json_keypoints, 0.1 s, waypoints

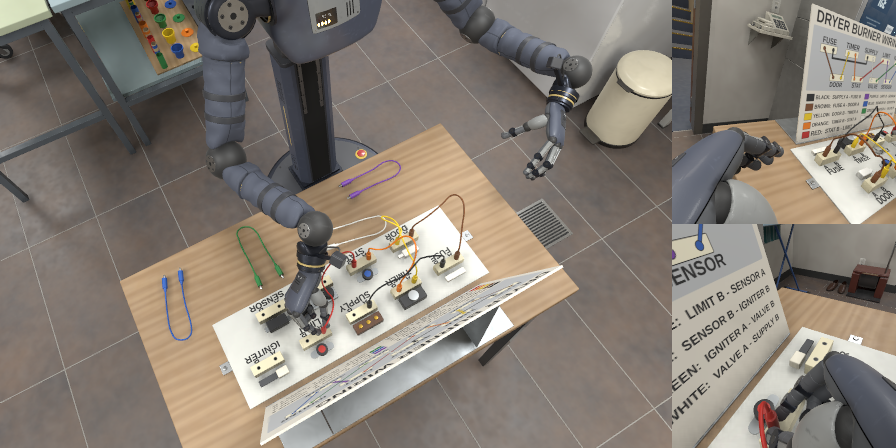R 634 -352 50, 57 11 -81, 18 -98 -1, 0, tips 16 36 124, 16 58 125, 6 44 68, -10 41 61, -21 40 55. L 538 236 140, -15 -79 -59, -96 25 -9, 96, tips 15 12 123, 21 -106 124, 4 -106 125, -13 -107 122, -28 -104 102. Camera 941 -442 1131, -42 20 -89, 51 86 -4
{"right": {"points": [565.2, -365.3, 147.3, 632.0, -342.3, 49.8, 635.5, -362.0, 49.6], "thumb": [15.6, 36.0, 124.3], "index": [15.8, 57.8, 125.3], "middle": [6.3, 43.7, 68.3], "ring": [-9.8, 41.1, 61.0], "little": [-21.1, 40.1, 55.0]}, "left": {"points": [556.8, 331.1, 210.4, 482.4, 250.5, 134.6, 594.2, 221.2, 144.8], "thumb": [15.0, 12.0, 123.1], "index": [21.1, -105.7, 124.2], "middle": [4.0, -106.2, 125.3], "ring": [-12.5, -106.9, 121.5], "little": [-28.1, -104.4, 102.2]}}

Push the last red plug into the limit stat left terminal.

{"right": {"points": [565.8, -365.5, 145.1, 632.6, -342.5, 47.6, 636.1, -362.2, 47.4], "thumb": [15.1, 40.2, 122.8], "index": [16.9, 53.7, 124.2], "middle": [6.2, 43.6, 68.4], "ring": [-9.9, 40.8, 60.7], "little": [-20.9, 40.1, 55.0]}, "left": {"points": [558.2, 330.2, 210.9, 483.5, 250.2, 134.9, 595.3, 220.9, 144.2]}}
